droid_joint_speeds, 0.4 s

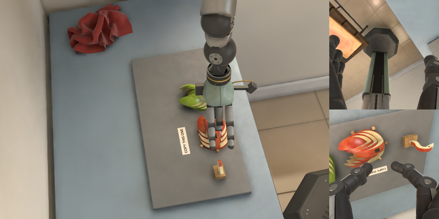R joints 16 114 -68 129 -23 -7 67, 276 -474 128, 22 10 -97, 76 61 24, 28, tips 0 -28 145, 23 102 130, 0 18 146, -23 99 132. L joints 126 7 -107 95 -74 35 -93, 486 -19 403, 0 0 -100, 0 -100 0, 126, tips 0 76 145, 23 -74 147, 0 -74 147, -23 -74 147. Torso joints 852. Base. Camera 883 -119 1270, -41 -36 -84, -57 82 -8

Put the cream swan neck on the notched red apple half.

[-0.08, -0.15, 0.38, -0.12, -0.46, 0.18, -0.53, 0.80, 0.000, 0.000, 0.001, 0.000, 0.013, -0.011, 0.000, 0.023, 0.003, 0.000, 0.010, -0.005, 0.00, 0.00, 0.00, 0.00, 0.00, 0.00, 0.00, 0.00, 0.000, 0.000, 0.000, 0.000, 0.000, 0.000, 0.000, 0.000, 0.000, 0.000, 0.000, 0.000, 0.000, 0.000, 0.000, 0.000]
